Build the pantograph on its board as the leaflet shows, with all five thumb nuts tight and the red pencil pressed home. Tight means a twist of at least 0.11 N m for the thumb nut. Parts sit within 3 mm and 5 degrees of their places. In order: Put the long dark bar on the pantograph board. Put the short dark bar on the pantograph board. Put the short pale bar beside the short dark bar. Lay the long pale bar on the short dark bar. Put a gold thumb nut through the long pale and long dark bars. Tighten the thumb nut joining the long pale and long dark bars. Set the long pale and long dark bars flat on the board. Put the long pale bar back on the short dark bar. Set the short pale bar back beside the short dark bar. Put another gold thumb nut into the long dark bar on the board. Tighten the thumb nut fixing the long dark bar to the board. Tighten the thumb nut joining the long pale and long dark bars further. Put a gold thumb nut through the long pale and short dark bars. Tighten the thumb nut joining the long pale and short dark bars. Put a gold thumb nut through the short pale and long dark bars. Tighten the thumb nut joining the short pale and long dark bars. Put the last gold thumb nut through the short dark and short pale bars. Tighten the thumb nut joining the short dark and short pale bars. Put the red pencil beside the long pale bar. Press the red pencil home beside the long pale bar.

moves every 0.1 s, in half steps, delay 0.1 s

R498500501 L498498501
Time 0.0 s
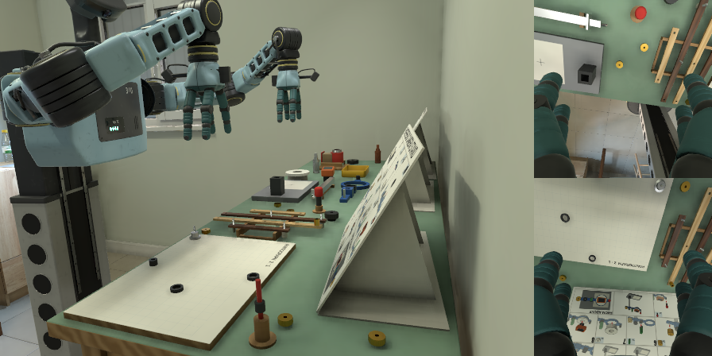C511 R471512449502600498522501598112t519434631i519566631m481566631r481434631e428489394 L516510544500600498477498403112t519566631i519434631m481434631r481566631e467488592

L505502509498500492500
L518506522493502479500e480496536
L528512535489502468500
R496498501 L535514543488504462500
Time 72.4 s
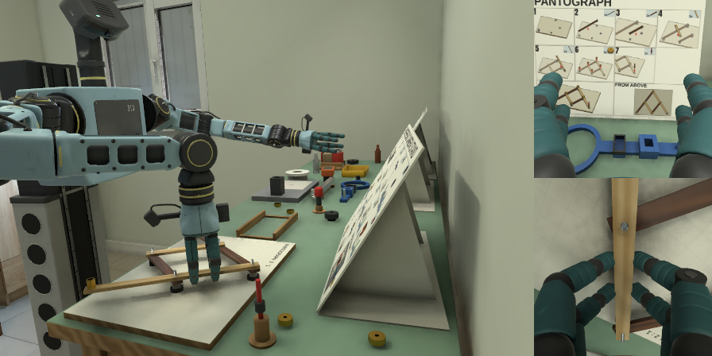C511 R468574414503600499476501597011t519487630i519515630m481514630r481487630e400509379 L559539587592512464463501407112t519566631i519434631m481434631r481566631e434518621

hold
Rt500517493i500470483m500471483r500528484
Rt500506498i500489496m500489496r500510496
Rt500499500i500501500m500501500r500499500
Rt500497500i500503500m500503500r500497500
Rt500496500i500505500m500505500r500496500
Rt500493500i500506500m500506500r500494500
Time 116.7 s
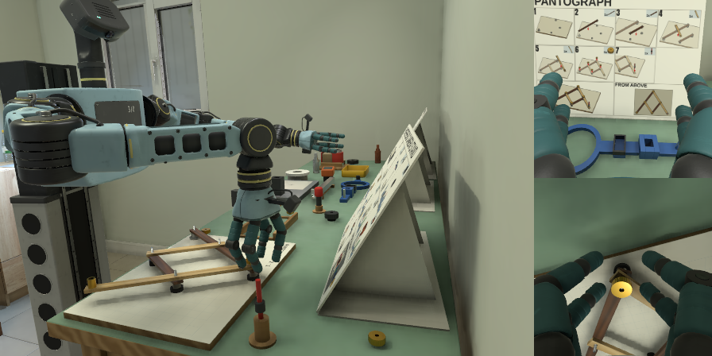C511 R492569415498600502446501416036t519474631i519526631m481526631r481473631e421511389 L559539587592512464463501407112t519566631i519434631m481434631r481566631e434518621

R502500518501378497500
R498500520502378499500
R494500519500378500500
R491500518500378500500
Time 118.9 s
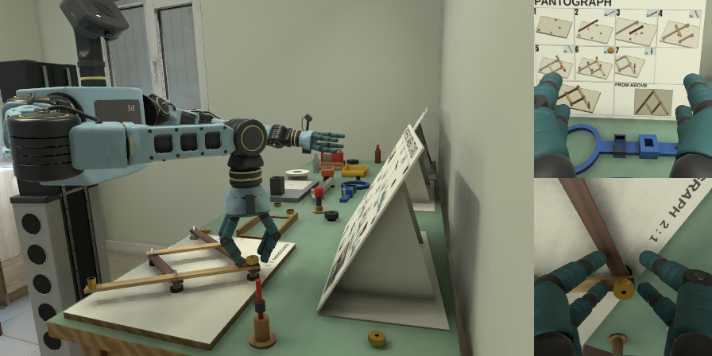C511 R490570422499600497598502517029t519477631i519522631m481523631r481476631e420510388 L559539587592512464463501407112t519566631i519434631m481434631r481566631e434518621

Rt500505500i500494500m500495500r500505500
Rt500505500i500494500m500495500r500505500
Rt500505500i500494500m500501500r500505500
Rt500505500i500494500m500501500r500505500
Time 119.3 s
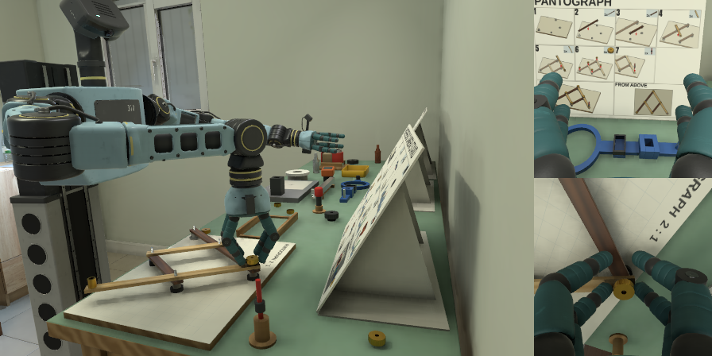C511 R490570422499600497598502517016t519483631i519515631m481519631r481481631e420509388 L559539587592512464463501407112t519566631i519434631m481434631r481566631e434518621

Rt500505500i500494500r500505500
Rt500505500i500494500r500501500
Rt500505500i500494500r500499500
Rt500505500
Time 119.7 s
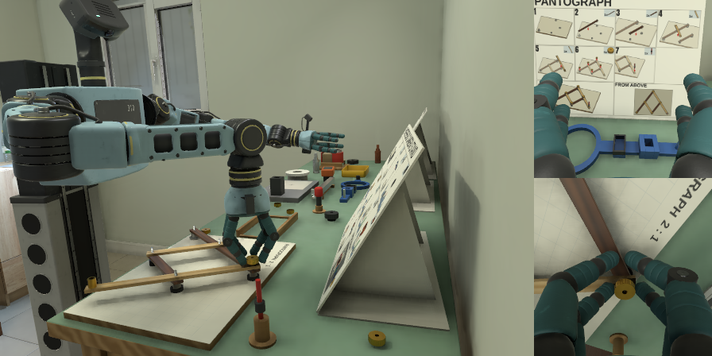C511 R490570422499600497599502517003t519490631i519509631m481520632r481484631e420509388 L559539587592512464463501407112t519566631i519434631m481434631r481566631e434518621

Rt500502499i500498499m500498499r500502499
Rt500504498i500493496m500491497r500509497
Rt500509495i500485492m500483494r500517494
Rt500514493i500478487m500476490r500524489
Rt500514492i500478486m500476489r500524488
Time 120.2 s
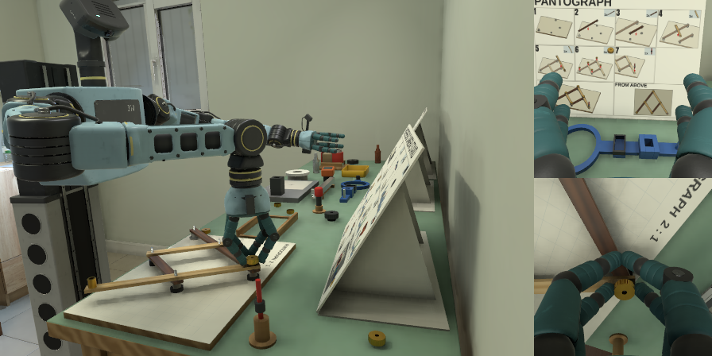C511 R490570422499600497599502517000t519493630i519505631m481518631r481484631e420510388 L559539587592512464463501407112t519566631i519434631m481434631r481566631e434518621

Rt500513493i500478487m500476489r500524489
hold
hold
hold
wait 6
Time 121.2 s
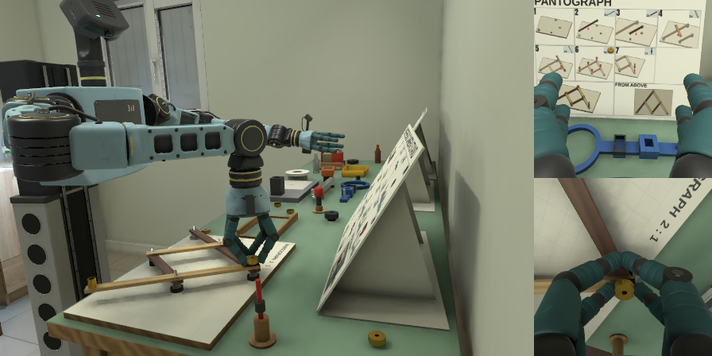C511 R490570422499600497599502517000t519494630i519504630m481518631r481485631e420510388 L559539587592512464463501407112t519566631i519434631m481434631r481566631e434518621

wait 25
R504500499500524500500
R508500499500552500500
R510500499500572500500
R511500496499580498500
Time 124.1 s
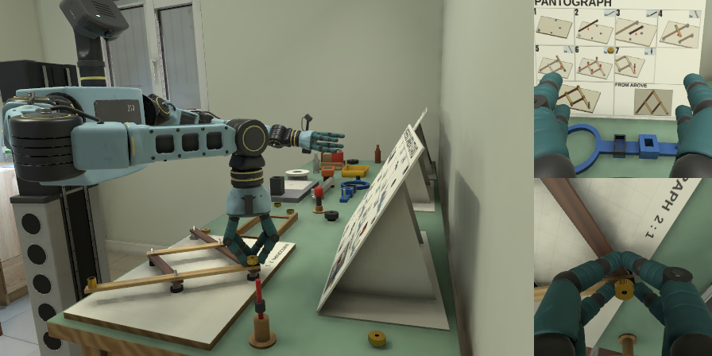C511 R490570422498600497600502500000t519494630i519504630m481517631r481485631e421510389 L559539587592512464463501407112t519566631i519434631m481434631r481566631e434518621

R511502494499580498500
R510502492501582497500
R510502492501580497500
R510502491499580498500
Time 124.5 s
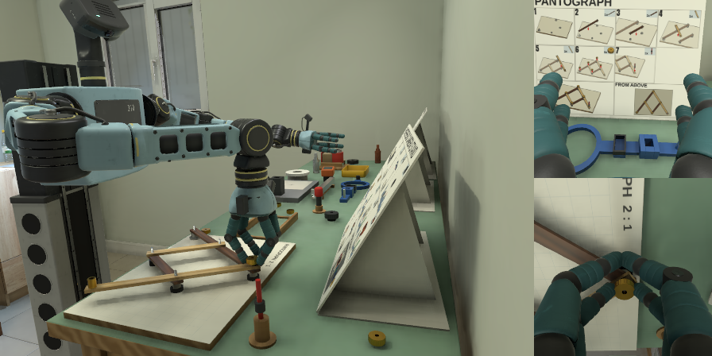C511 R492570421497600498589502455000t519494630i519504630m481517631r481485631e422510390 L559539587592512464463501407112t519566631i519434631m481434631r481566631e434518621

R510502491500580500500
R507502489500580500500
R506500487499582498500e503496501
R504500486499582498500
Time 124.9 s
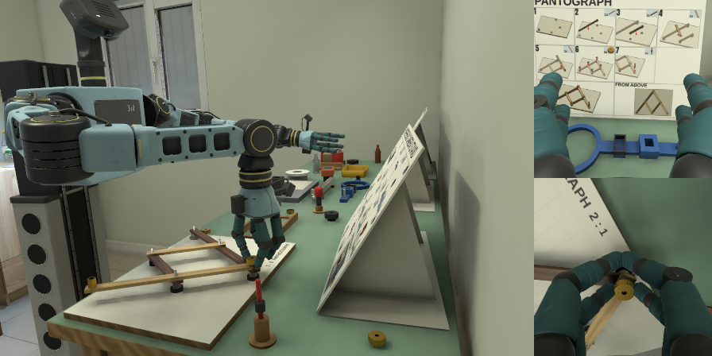C511 R493570420496600500559502419000t519494630i519504630m481517631r481485631e423511391 L559539587592512464463501407112t519566631i519434631m481434631r481566631e434518621

R504500486499580498500
R501500485500580500500
R501502485500580500500
R499502484500580500500
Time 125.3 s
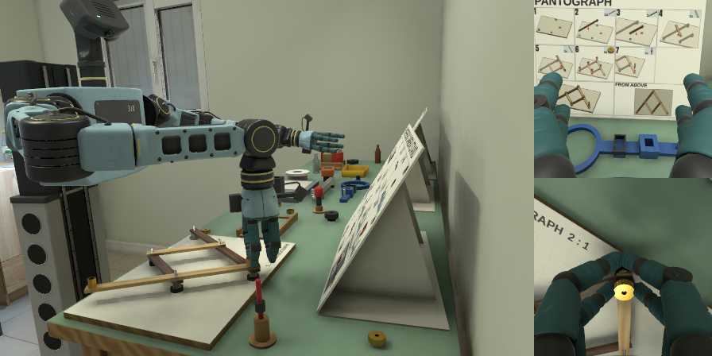C511 R494570418497600501515502401000t519494630i519504630m481517631r481485631e423510390 L559539587592512464463501407112t519566631i519434631m481434631r481566631e434518621

R497502484499580498500
R495500485499580498500
R493500485499580498500
R491500486500580500500
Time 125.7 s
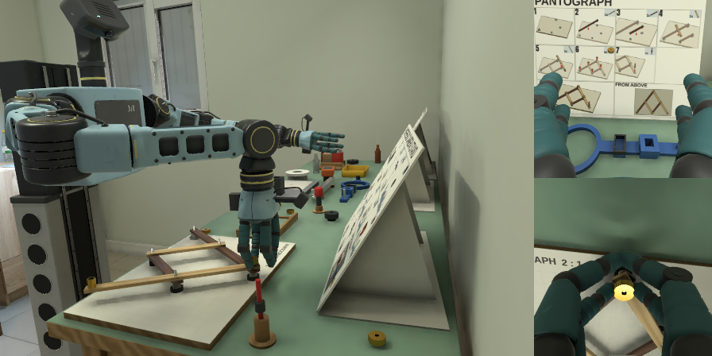C511 R493570416498600502469502405000t519494630i519504630m481517631r481485631e422511390 L559539587592512464463501407112t519566631i519434631m481434631r481566631e434518621

R490500489500582500500
R490500489500582500500
R489500491500580500500
R485500494500580500500
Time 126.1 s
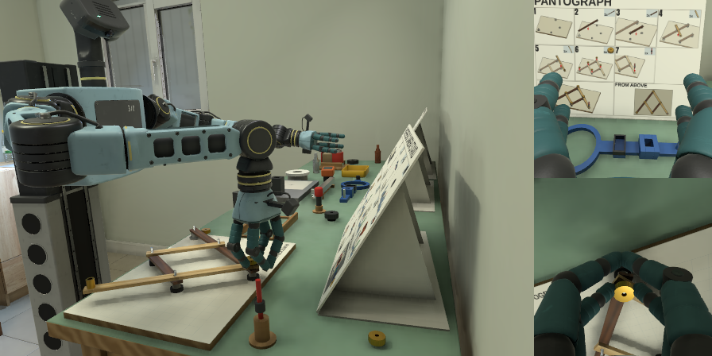C511 R492570414500600503428502430000t519494630i519504630m481517631r481485631e421511389 L559539587592512464463501407112t519566631i519434631m481434631r481566631e434518621

R482500497500580500500
R480502502500582500500
R480500509500582500500e492498494
R479498513503580501500r500521489
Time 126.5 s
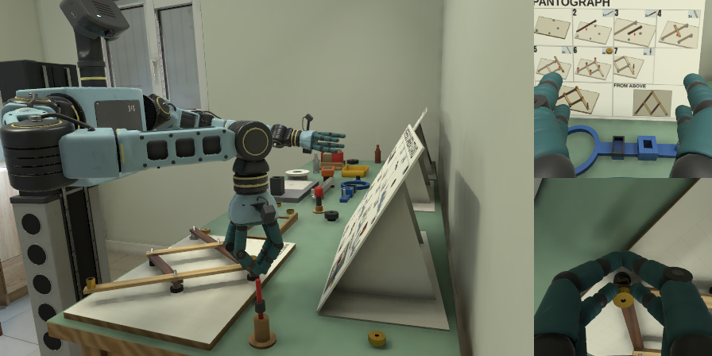C511 R491570412501600502406502465000t519494630i519504630m481515630r481488630e419512387 L560539586592512464463501407112t519566631i519434631m481434631r481566631e434518621

R481498519503580501500
R482496523503580501500t500513493i500478487m500486493
R482496523500580500500t500514493m500490495r500518491
R483496520502578499500
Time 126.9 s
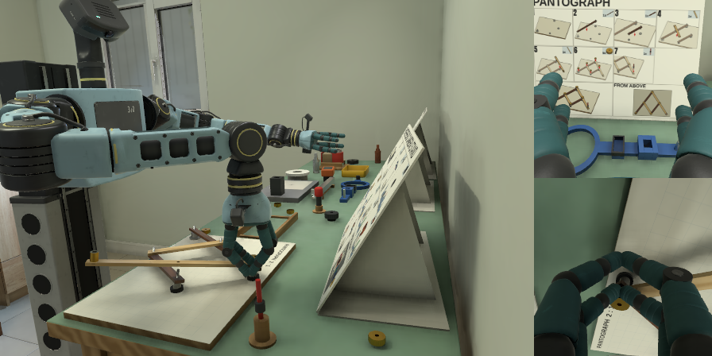C511 R488570412502600501402502518000t519494630i519504630m481503625r481491629e417511386 L559538586592512464463501407112t519566631i519434631m481434631r481566631e434518622

R486496521502578499500
R488498523502578499500i500477487
R490498522501578502500
R493498523501578502500
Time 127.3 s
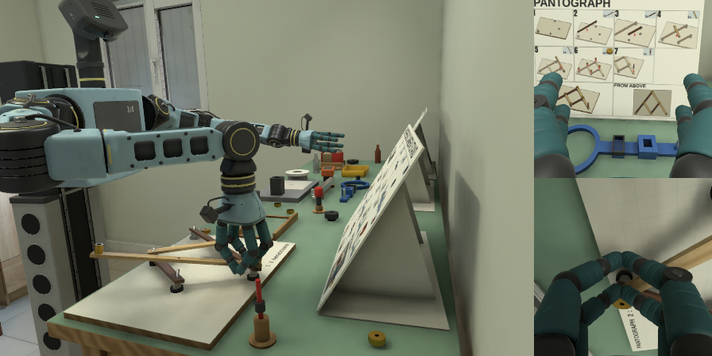C511 R486570414503600500421502561000t519494630i519504631m481503625r481493628e415512385 L559538586592512464463501407112t519566631i519434631m481434631r481566631e434518621

R495498523502580499500i500477486
R499500521502580499500t500513493i500479487m500494497r500511494
R501500523502580499500t500514493i500478486m500492496r500512493
R505500522500580500500i500477486r500514492e510498505
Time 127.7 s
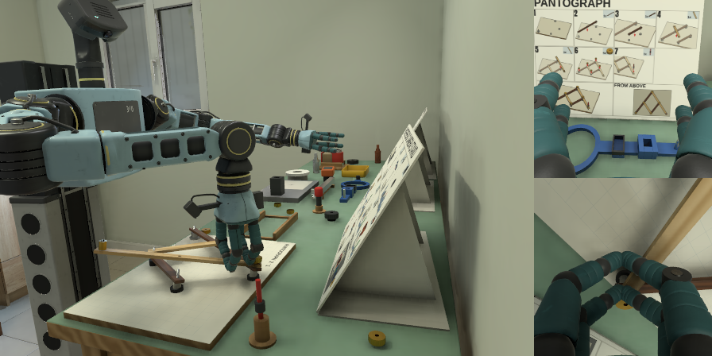C511 R484570416503600499457502590000t519494630i519504631m481503625r481496628e414513385 L558538586592512464463501407112t519566631i519434631m481434631r481566631e434518621

R509500520500580500500
R513500519499580498500t500515493
R514500518501580497500t500502501i500500501m500506506r500498503
R516500518501582497500
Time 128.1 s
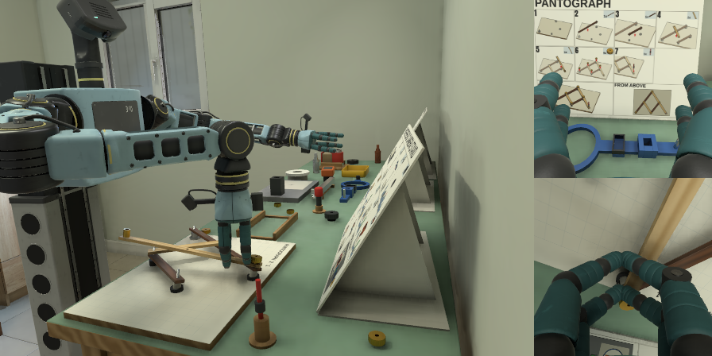C511 R483570418501600498502502600000t519494630i519504631m481503625r481495628e415513385 L558538586592511464463501407112t519566631i519434631m481434631r481566631e434518621

R520500517501582497500
R523502513499582498500i500498499m500504505r500503501
R524502509499580498500m500504505r500505500
R525502506501576497500t500505498i500493497m500506503r500506497
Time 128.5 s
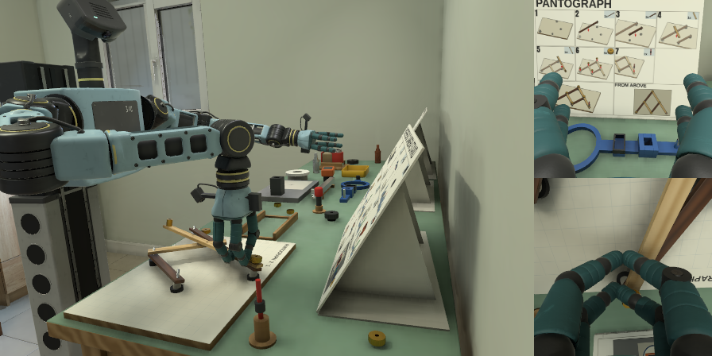C511 R484570421501600497548502588000t519493632i519506632m481497626r481490633e416513386 L558538587592511464463501407112t519566631i519434631m481434631r481566631e434518621

R519504506502554499500t500511495i500484492m500500499r500518491
Rt500516492i500478488m500494496r500526486
Rt500519490i500477486m500491494r500529484
hold
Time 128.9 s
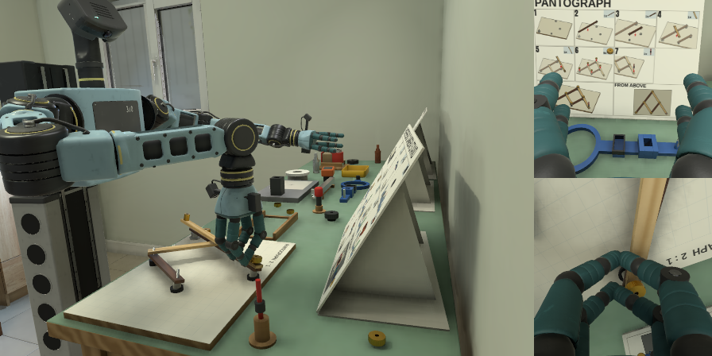C511 R486569421500600497572502570000t519493632i519503631m481496625r481489632e417514387 L558538586592512464463501407112t519566631i519434631m481434631r481566631e434518621

hold
Rt500516491i500482488m500494496r500524486
Rt500502496i500498496m500508502r500509494
Rt500487499i500517500m500524505r500491498
Rt500482500i500523501m500530507r500485499
Ri500525503m500536508
